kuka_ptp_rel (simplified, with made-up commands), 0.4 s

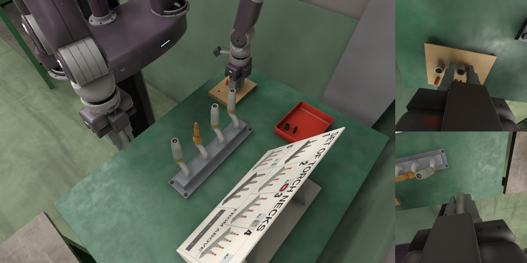R joints 12 4 22 123 0 30 -12, 336 -245 1101, 0 0 -100, 0 -100 0, 25. L joints 14 41 33 114 -2 -8 -13, 313 252 890, -1 -1 -100, -1 -100 1, 31. Torso joints 832. Base. Camera 714 -365 1581, -43 42 -80, 74 67 -5

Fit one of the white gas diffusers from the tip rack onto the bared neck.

R: GRIP(13.5)
L: PTP_REL {A1 0.00, A2 0.07, A3 -0.03, A4 -0.09, A5 0.06, A6 0.14, A7 -0.08}
L: GRIP(10.0)
